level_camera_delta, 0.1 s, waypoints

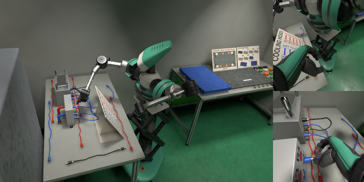R -437 1151 1459, -49 87 -3, 17 13 98, 29, tips 15 25 124, 23 69 125, 6 68 125, -10 40 66, -21 39 60. L 143 951 1059, 40 92 3, 26 -9 -96, 29, tips 15 -25 124, 24 -69 125, 7 -68 125, -10 -40 66, -21 -39 60. Base. Camera 2093, 4 56 83, 100 -8 0

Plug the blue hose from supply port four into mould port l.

R502410499500501500501t500500500i501501499m500500501r500500499l500500500 L500500500500500500501t500500500i500500500m500499500r500500500l500499499 B500499500
